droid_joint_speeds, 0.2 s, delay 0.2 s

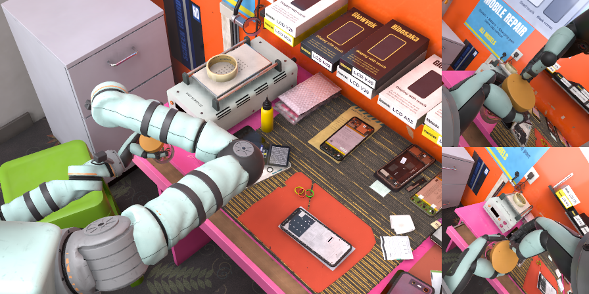R joints 71 60 -52 121 101 -140 154, 508 -221 182, 1 -1 -100, 81 -59 1, 0, tips 15 42 98, 17 51 105, 4 55 105. L joints 45 -4 -45 74 -14 -11 132, 505 -245 141, 1 -100 3, -100 -1 2, 34, tips 10 -7 103, 18 -52 104, 3 -56 105. Torso joints 205. Camera -422 -506 1262, 63 9 -77, 7 -100 -6

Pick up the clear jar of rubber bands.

[0.04, 0.01, 0.00, 0.00, 0.05, -0.01, 0.01, 0.62, -0.005, -0.139, 0.034, 0.002, 0.133, 0.030, 0.000, 0.112, 0.019, 0.00, 0.00, 0.00, 0.00, 0.00, 0.00, 0.00, 0.77, 0.005, 0.000, 0.000, 0.000, 0.000, 0.000, 0.000, 0.000, 0.000, 0.000]
